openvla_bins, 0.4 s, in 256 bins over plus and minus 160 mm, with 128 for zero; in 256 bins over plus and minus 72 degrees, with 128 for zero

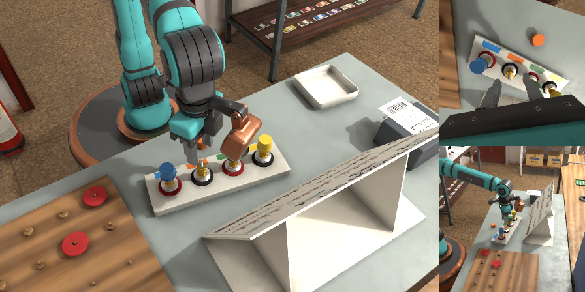R -39 7 726, 1 64 77, 51 -66 55, 46. Camera 664, -1 -65 -76

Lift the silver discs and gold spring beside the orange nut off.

128 128 128 128 128 128 108
